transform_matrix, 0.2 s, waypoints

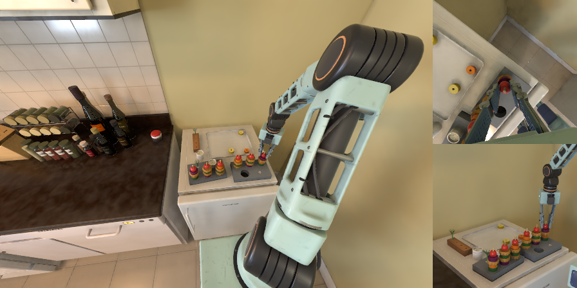R 477 -194 120, 6 -4 -100, -62 -79 0, 27. Base. Camera 0 126 718, 69 -8 -72, -12 -99 0
matrix: 0.786 -0.615 0.058 0.477 -0.614 -0.788 -0.044 -0.194 0.073 -0.001 -0.997 0.120; gripper: 0.027
base: 0.000 0.000 0.000

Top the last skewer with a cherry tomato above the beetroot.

matrix: 0.786 -0.615 0.058 0.477 -0.614 -0.788 -0.044 -0.194 0.073 -0.001 -0.997 0.119; gripper: 0.037
